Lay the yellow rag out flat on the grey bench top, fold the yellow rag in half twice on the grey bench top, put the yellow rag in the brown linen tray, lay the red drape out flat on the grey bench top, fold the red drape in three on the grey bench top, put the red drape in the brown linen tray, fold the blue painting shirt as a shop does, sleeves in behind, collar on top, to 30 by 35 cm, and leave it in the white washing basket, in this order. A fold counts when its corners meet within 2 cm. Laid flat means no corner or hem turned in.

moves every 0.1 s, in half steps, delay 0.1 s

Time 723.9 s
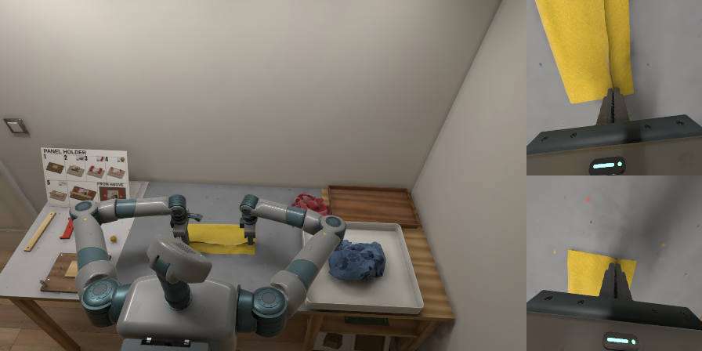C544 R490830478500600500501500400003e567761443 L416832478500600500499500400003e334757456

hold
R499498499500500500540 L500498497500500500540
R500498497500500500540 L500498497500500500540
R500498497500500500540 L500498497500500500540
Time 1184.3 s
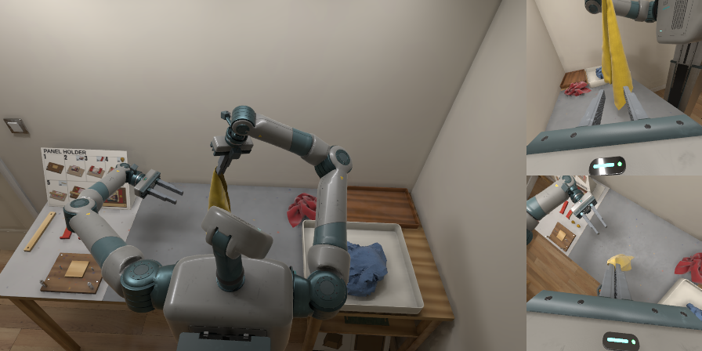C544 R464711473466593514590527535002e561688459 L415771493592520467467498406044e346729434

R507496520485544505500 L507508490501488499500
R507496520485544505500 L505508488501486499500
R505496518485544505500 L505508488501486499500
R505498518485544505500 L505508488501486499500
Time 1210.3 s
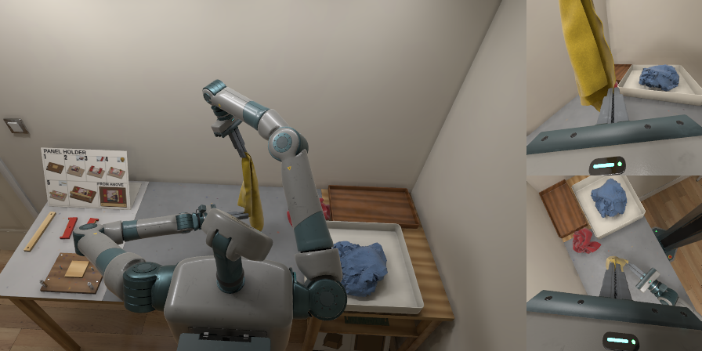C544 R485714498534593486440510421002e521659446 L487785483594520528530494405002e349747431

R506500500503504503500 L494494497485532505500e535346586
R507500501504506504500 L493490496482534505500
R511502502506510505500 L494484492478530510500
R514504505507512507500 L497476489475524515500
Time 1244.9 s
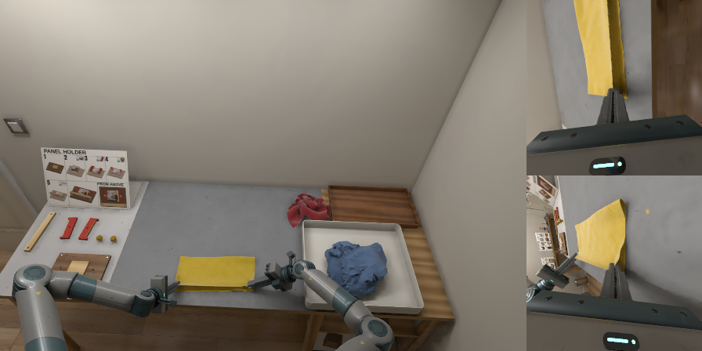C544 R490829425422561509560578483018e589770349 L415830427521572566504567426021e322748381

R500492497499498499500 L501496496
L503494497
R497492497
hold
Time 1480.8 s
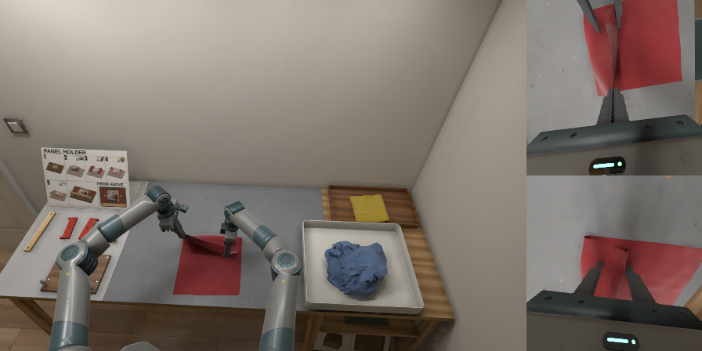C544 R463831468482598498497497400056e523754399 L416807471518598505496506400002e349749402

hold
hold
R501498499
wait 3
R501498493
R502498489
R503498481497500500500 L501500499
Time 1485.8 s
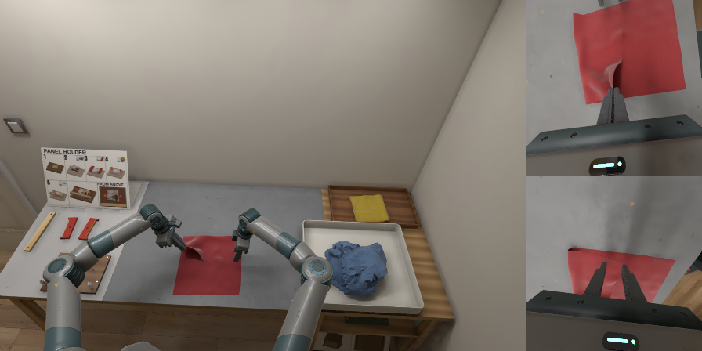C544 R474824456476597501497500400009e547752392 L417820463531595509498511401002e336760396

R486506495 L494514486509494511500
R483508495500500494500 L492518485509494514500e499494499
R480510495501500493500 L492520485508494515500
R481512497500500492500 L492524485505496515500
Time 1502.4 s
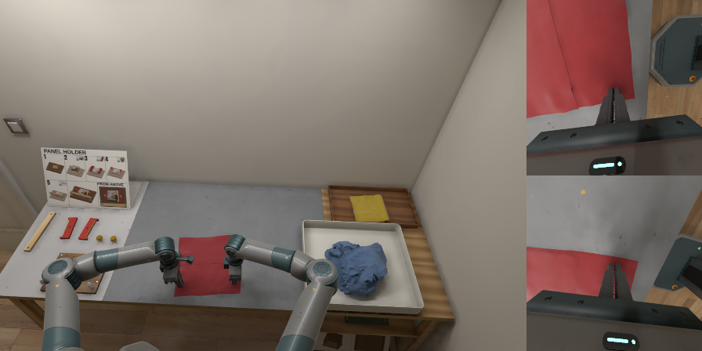C544 R474833431493600500506501400004e551751389 L418833426507600499505499400004e335762395

L501504499
hold
L500504497
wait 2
R500502497 L501502496
R498502493 L501502493
R498502485500502500500 L498502487
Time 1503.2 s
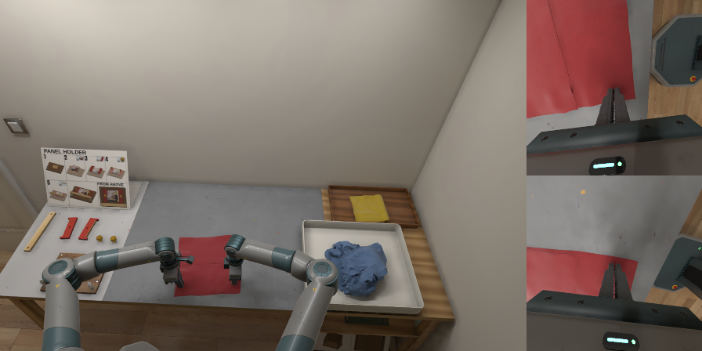C544 R474833430493600500506501400004e552751389 L418833426507600500506499400004e335762395

R496502475500504500500 L496502480500502500500
R496500469 L495502476500504500500
R494500465500504500500 L494502473
R494500465 L496502472500504500500
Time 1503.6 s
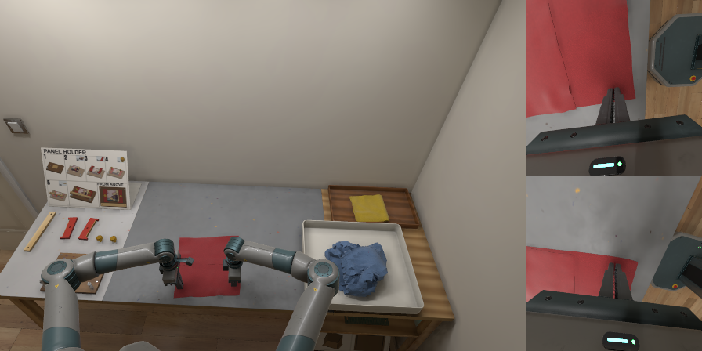C544 R473833428493600501504501400004e552751389 L418833425507600500505500400004e334762395

R495502463499504501500 L494502473500504500500
R495502463499504501500 L496502472499504499500
R497502465 L494502473499504499500
R495502463500504500500 L494502473499504499500
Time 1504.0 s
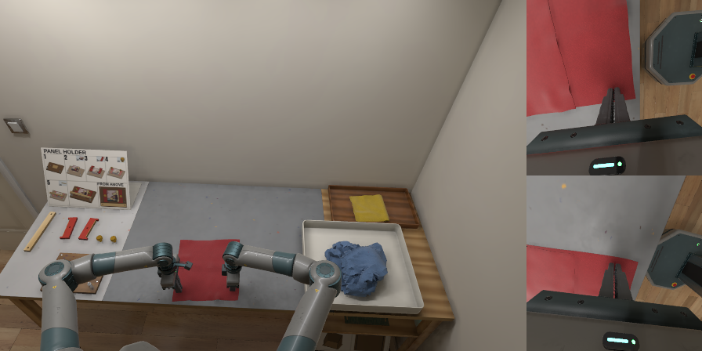C544 R472833422493600501502501400004e554751388 L417833420507600500502500400004e331762393

R494502465500506500500 L493502472500504500500
R494502465 L493502472499504501500
R495502463497504500500 L494502471499504501500
R495502463497504500500 L494502473500504500500
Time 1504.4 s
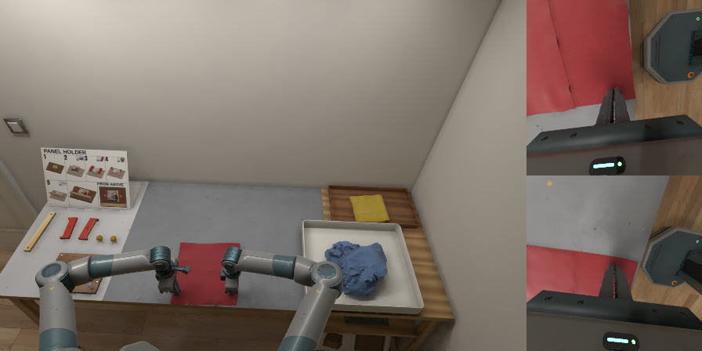C544 R471833417493600501499501400004e555752387 L416833417507600500500500400004e330763393

R495502463497504500500 L496502472500506500500
R495502463500506500500 L494502473
R495502463 L496502472500506500500
R497502468500504500500 L496502475
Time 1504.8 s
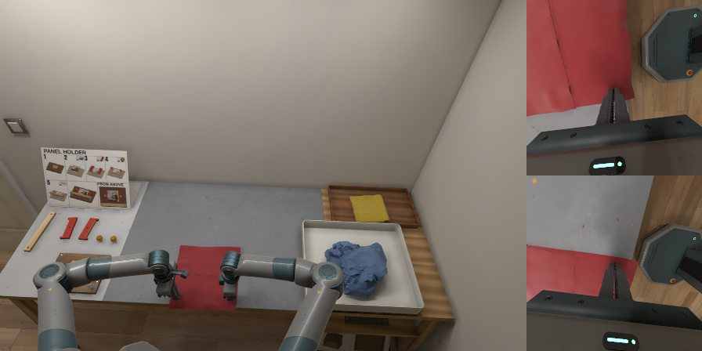C544 R471833412493600501497501400004e555752387 L415833413507600500497500400004e328763392

R497502473 L496502480
R498502482497502500500 L496502486
hold
hold
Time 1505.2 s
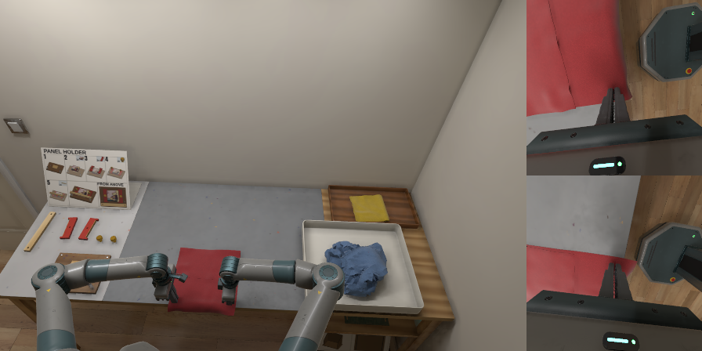C544 R470833408493600501495501400004e556752387 L415833410507600500496501400004e327763391

hold
hold
hold
R500496497504500504526 L498496496503502497526
R501490496509500508500 L497490494508502491500
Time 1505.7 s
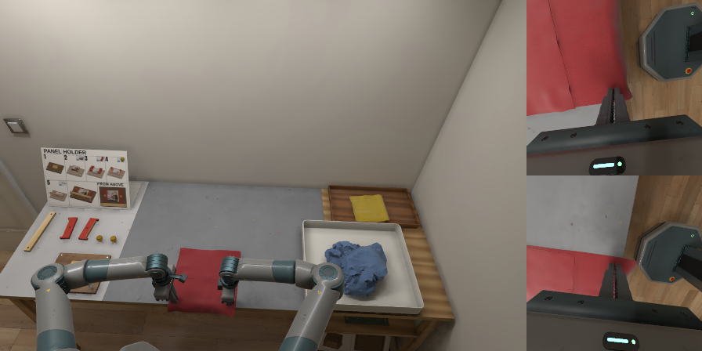C544 R470833407493600501495501400021e556752387 L414833410507600500495501400008e327763391

R504482496518498513500 L496478496515502484500
R506472497525498520500 L496468496522502479500
R506466497529496524500 L496462499526502475500
R506464497529496524500 L496464499527504473500
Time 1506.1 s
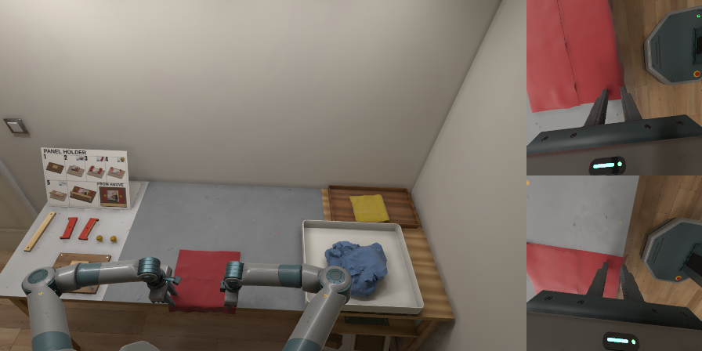C544 R470830407483598513496512401030e564753381 L414829409518598510495511401030e319763385

R506470497525496520500 L497470500523504478500
R504478498519498515500 L499476499518502484500
R503486500 L500484500
hold
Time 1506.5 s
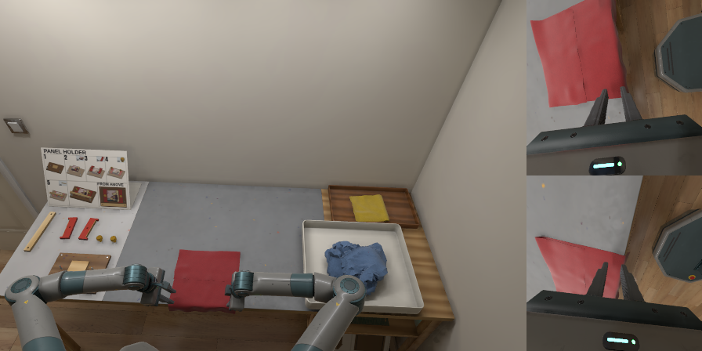C544 R471826407475594523496523403030e571754376 L413826409527594520495522403030e312763380

hold
hold
hold
hold
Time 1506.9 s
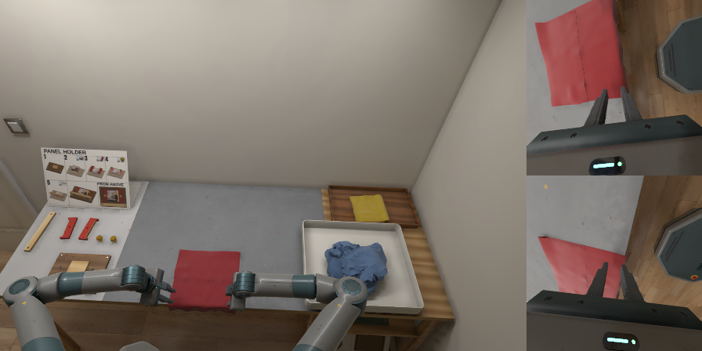C544 R471826407474593524495524403030e572754375 L413825410528594521495523403030e311763379

hold
B496500500
B485500500
B474500500
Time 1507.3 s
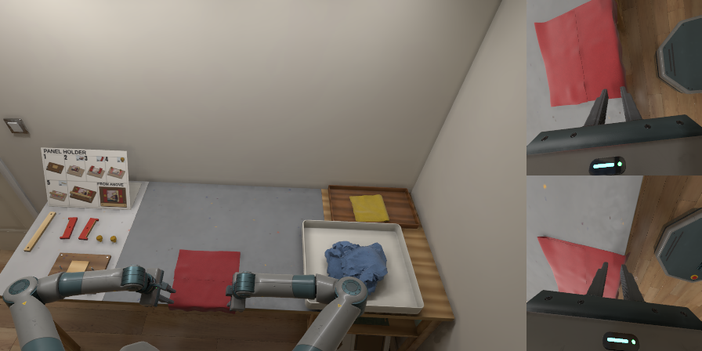C544 R471826407474593524495523403030e572754375 L413825409528594521495523403030e311763378

R498494490 B472500501
B481500501
hold
hold
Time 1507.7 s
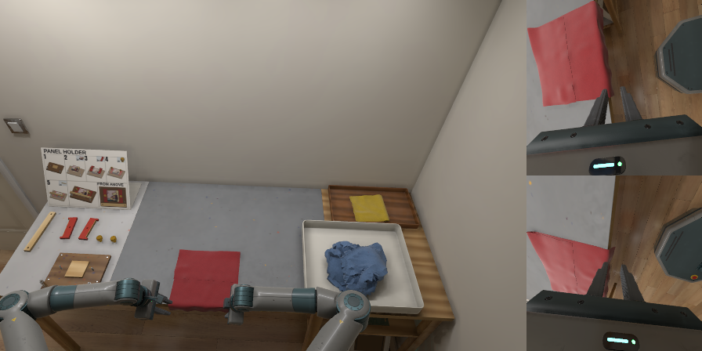C544 R470825395474593525495525403030e571754365 L412824398528593522496524403030e310763368

hold
hold
hold
hold
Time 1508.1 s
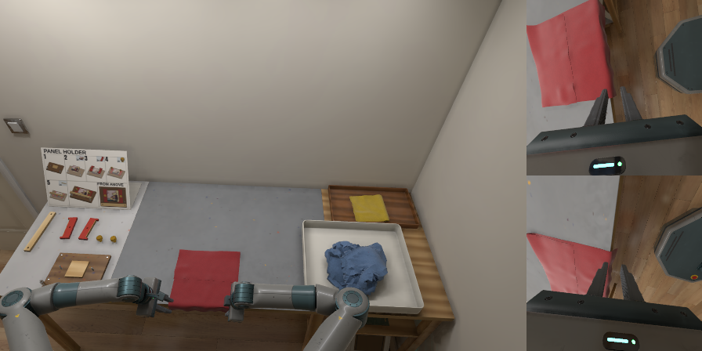C544 R470826397474593524495524403030e571754365 L413825399528594521496523403030e310763368

hold
hold
hold
hold
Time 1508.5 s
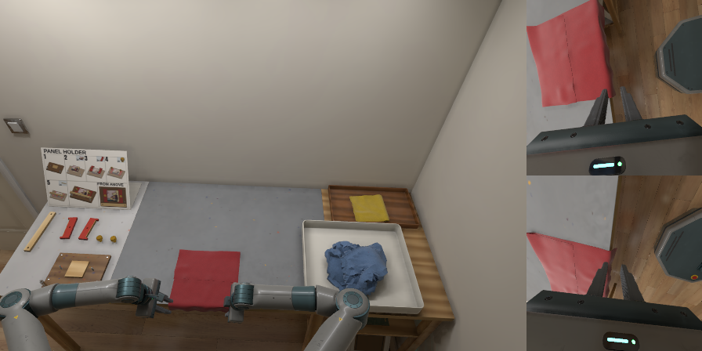C544 R470826397474593524495524403030e571754365 L412825399528594521496523403030e310763368

R500498497501500501516 L500498497501500499516
R501498499504500504500 L500498497504500496500
R503500497510498507500 L498500496510502492500
R507500493518496513500 L495500493519504485500
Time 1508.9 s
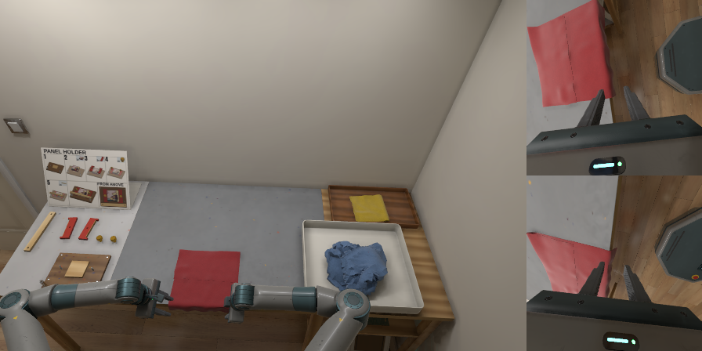C544 R470826397472592526495526403046e572755364 L412825399530593522496525403046e309764367

R508500488526494519500 L492498490526506480500
R508498485531490523500 L491498489530508476500
R508498485534488522500 L492498488531510474500
R511498485535488524500 L492500488533512473500
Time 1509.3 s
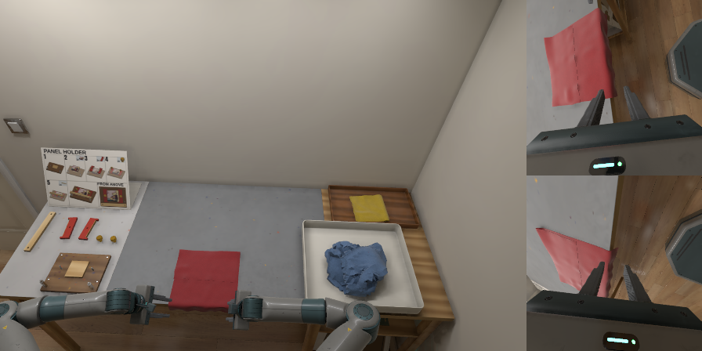C544 R472826395463585536496538407046e578759357 L411825398540585533496538407046e303767360

R512500487536488522500 L491500486534514474500
R513500485535486521500 L489500485536514476500
R513498482535486521500 L488500484534514477500
R515498484536484519500 L488502484534514477500
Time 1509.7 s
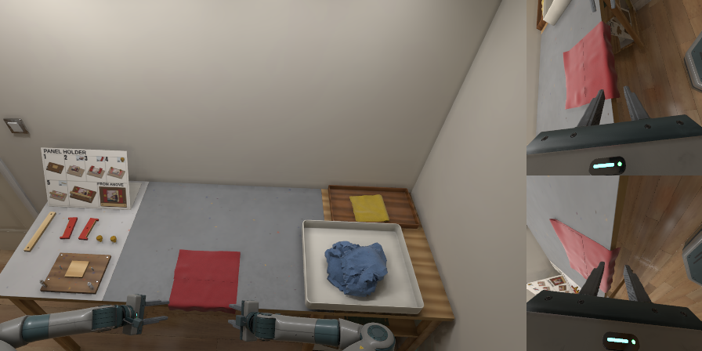C544 R474826393449570550497557418046e590768340 L410826396556570545496557418046e291772341

R516498482535484518500e543546399 L486504482533516479500
R515500484532486515500e532550405 L488506484530514482500
R512504487526488513500e524554411 L488506486526512486500
R511504488523490510500e514560416 L490506488522510488500e483516447
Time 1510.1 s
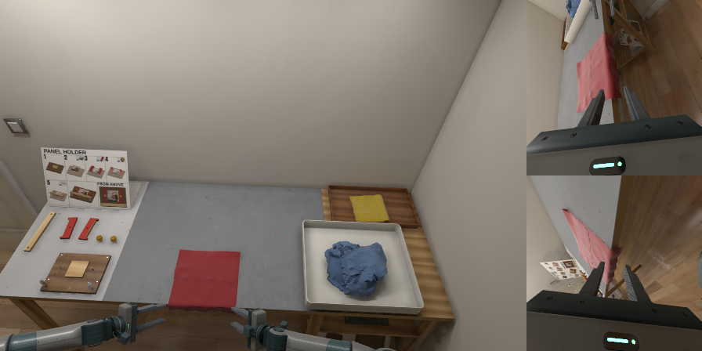C544 R476826391439556556497569428046e595774328 L408826394565556551497569428046e286773331

R509506490522492509500e509564416 L491506489519510491500e489524447
R512508490520492508500e503564416 L491508489519510491500
R512510492520492508500e499560421 L488508489518508492500
R512512492522492506500e498552425 L487512491520508493500
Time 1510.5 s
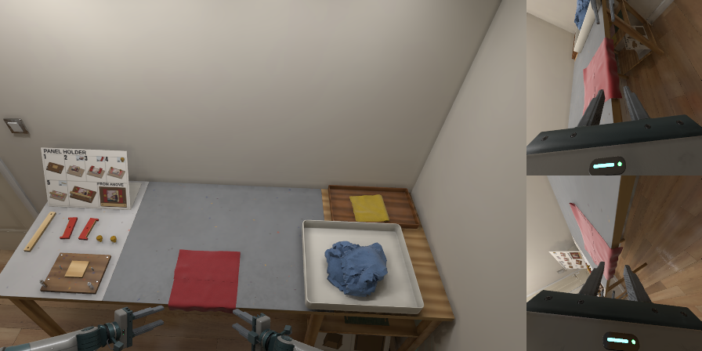C544 R477827389434547559498577436046e597784314 L406828392571546553497577436046e284776322

R514514491524492506500 L485514492522508493500
R514518488529490507500 L484516491527510492500
R516520485529490507500 L483520490529510492500
R515518487526490504500 L483516490527510492500
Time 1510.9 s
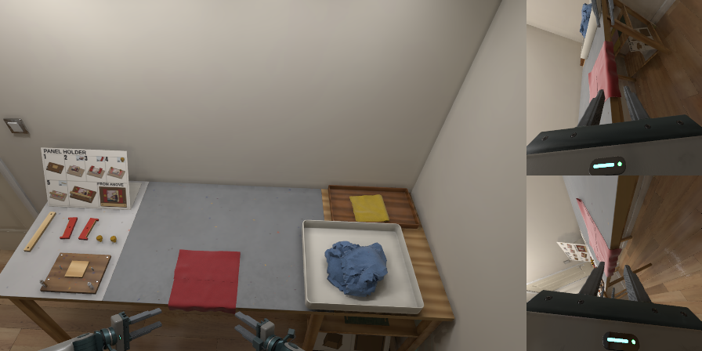C544 R479830388429536560498585447046e597791302 L404830391576537554497584447046e284783312

R512512490519494503500 L487512491520506493500
R505506494511496502500 L493506496511504497500
hold
hold
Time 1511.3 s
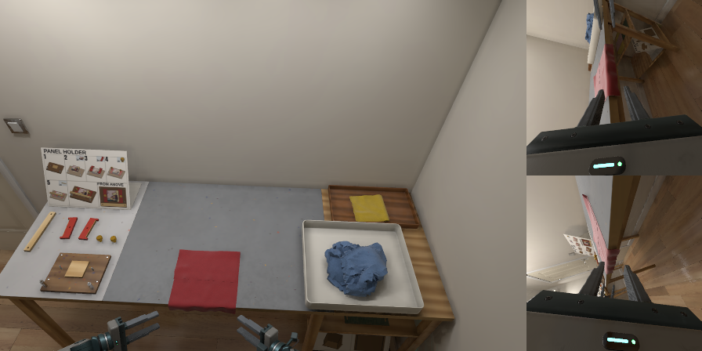C544 R481832387426529561498590456046e596796294 L402832390579528554498590456046e284788305

hold
hold
R497502503503500500516 L503502500503500500516
R493506507 L507506504
R489512515507500501500 L513514512506500500500
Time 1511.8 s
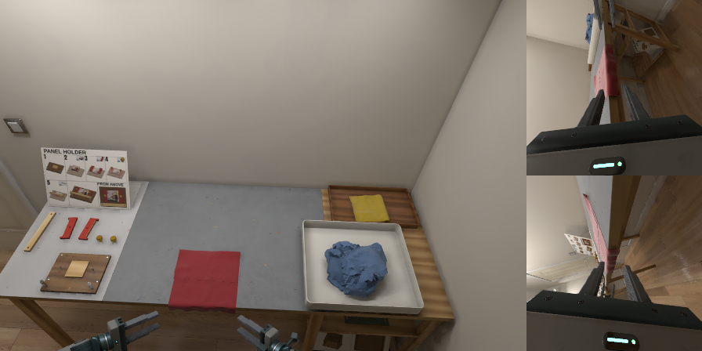C544 R481833387426528561498590457061e595797294 L402833390579528554498590457062e285789304

R484514521508500500500e475546501 L519518520508500500500
R480516525511500499500 L524520524511500499500
R480516528510500498500 L522518526510500501500
R480514531508500500500e469542513 L524516527508500500500
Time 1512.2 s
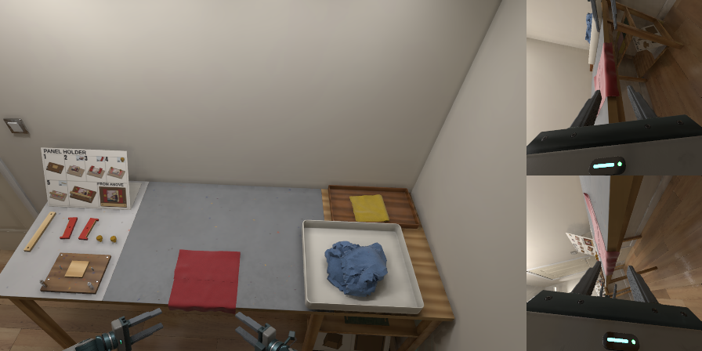C544 R478835391426525562498592461062e591804295 L405836394579525556498592461062e288796306

R480512534507500501500 L523512529
R482510535 L524510530506500500500e525536523
R479506535e473532524 L526504531
R478504534 L526502534
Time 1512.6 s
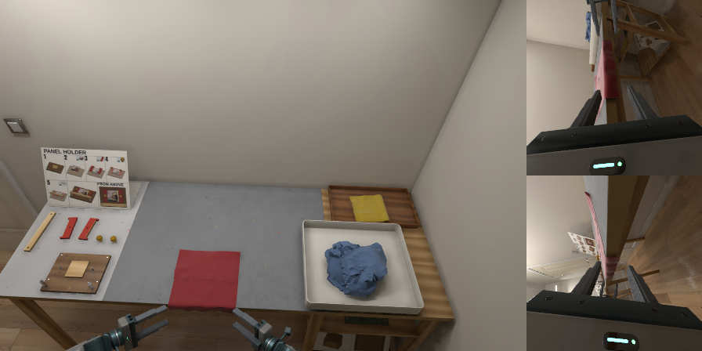C544 R475837396426523563498593464062e587809298 L409838399579523556498593464062e292801310

R478500534 L526498534e524526530
R480500534e473528527 L523500534
R480498531 L521498533
R484496526 L518498527
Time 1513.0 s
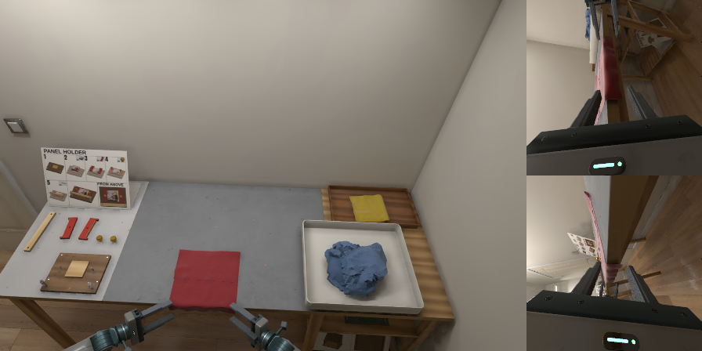C544 R472838402426523563498593464062e583814302 L413838405579523556498594465062e296805315

R490496517 L512498519
R495496509 L508500510
hold
hold
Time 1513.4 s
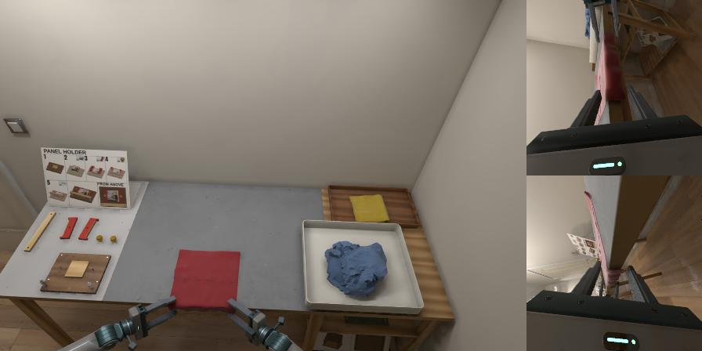C544 R470838405426523563498593464062e581815304 L415838408579523556498594465062e297806317

hold
L500496500
R500494497501502499500 L500492500
R499490499 L501488499
R498486496 L500484497499498499500
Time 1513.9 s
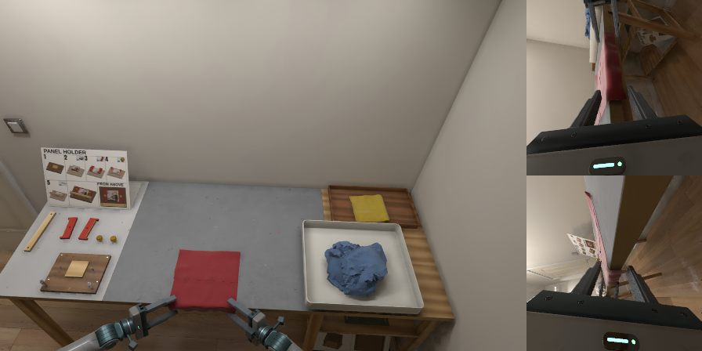C544 R470837405426523564498593465062e581816304 L415838408579523556498594465062e297806317

R498486496 L500484494
R500488492 L501486493
R499488489 L499486489500500500500
R499488486 L501488484
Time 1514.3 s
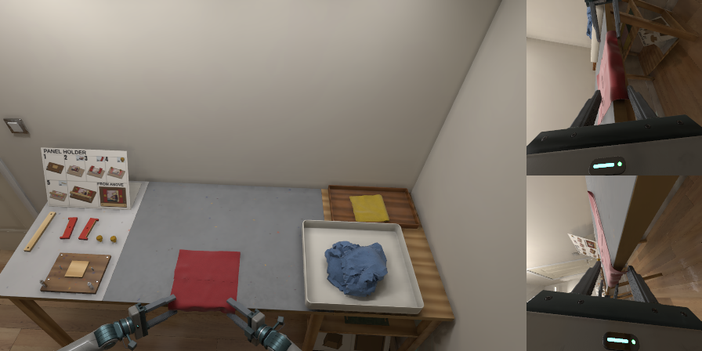C544 R469835404427523564498594465062e580816303 L415835407579523557499593464062e297806316

R499488486500500500500 L499488483
R498490485 L501490484
R498490485 L499488486
R498488485e496504486 L499488486
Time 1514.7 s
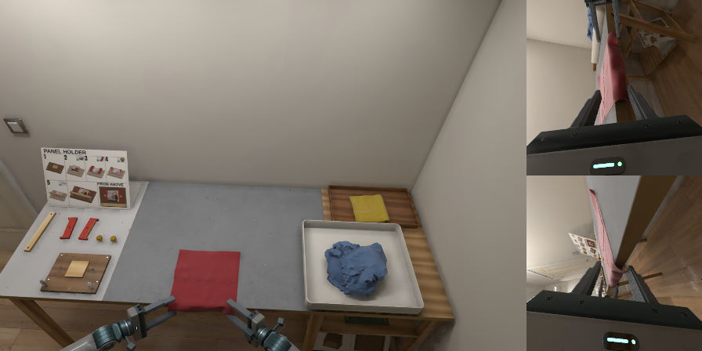C544 R469834402427523564499593465062e581816301 L415834405579523557499593464062e296806314

R499484486 L499486486
R498486487 L501486487
R498488487 L501486487
R499486489 L502484489e500504492
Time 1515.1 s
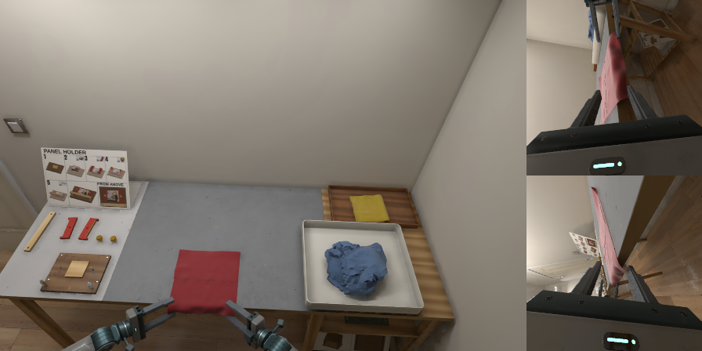C544 R469832400427523564499593464062e580817299 L415832403579523557499593464062e296806313

R501484490 L501482490
R501484493 L500482492
R501484496 L500482494
R500484497 L500484494
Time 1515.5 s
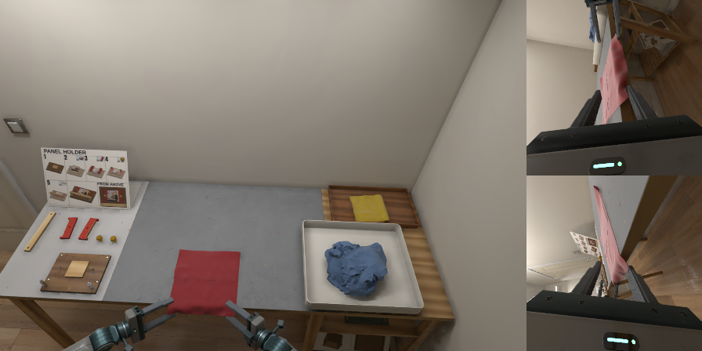C544 R469830399427523564498593464062e580817298 L415830402579523557499593464062e296806311

R500486497 L500486497
R500488497 L501490496
hold
hold
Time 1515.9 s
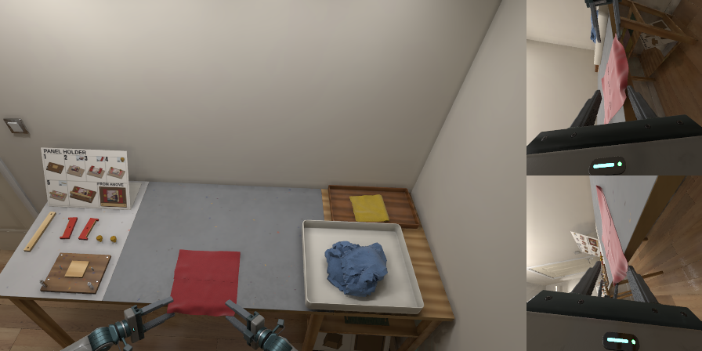C544 R469828399427523564499593464062e581817298 L415828402579523557499593464062e295806311

hold
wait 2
R501506499500500500482 L498504496501500501482
R504512498 L497508494500502503500
R506512497499498501500 L497508494
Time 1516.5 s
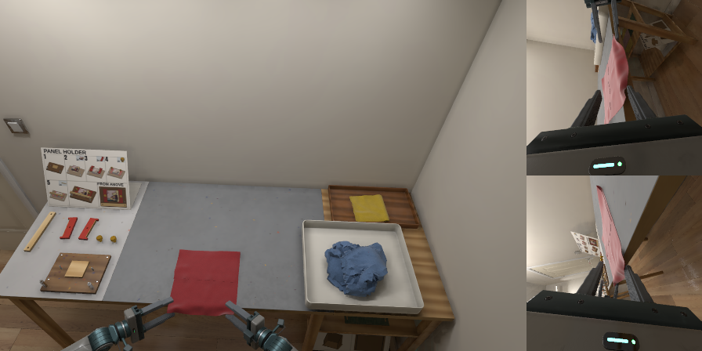C544 R469829399427523564498593464044e581817298 L415828401579523557498593464044e295806311

hold
L500502497500500500500
R500500497500500500500
L499498499
